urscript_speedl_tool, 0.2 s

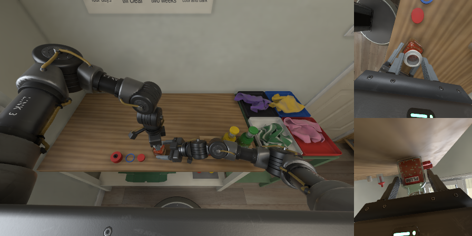R -82 632 287, -88 44 19, -21 0 -98, 72. L -95 563 290, 0 100 0, -20 1 98, 47. Base. Camera 679, 0 79 62, 100 0 0

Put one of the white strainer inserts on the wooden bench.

speedl(in_tool([0.000, 0.000, 0.000, 0.00, 0.00, 0.00]), a=5) # right
rq_move(89) # right
speedl(in_tool([0.001, 0.000, -0.031, 0.00, 0.00, 0.00]), a=5) # left
rq_move(157) # left
set_base([0.000, 0.000, 0.00])
